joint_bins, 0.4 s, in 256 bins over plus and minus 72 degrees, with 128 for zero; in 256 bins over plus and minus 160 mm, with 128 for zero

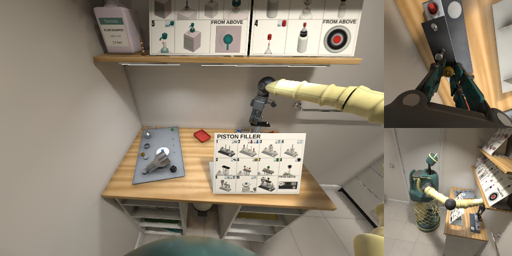R joints 114 48 61 82 107 82 155, 851 -390 170, 0 0 -100, -81 59 0, 22. Torso joints 629. Base. Camera 137 1 642, 79 2 -61, 3 -100 0

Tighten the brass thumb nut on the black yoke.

128 128 128 128 128 128 128 85 128 128 128 128
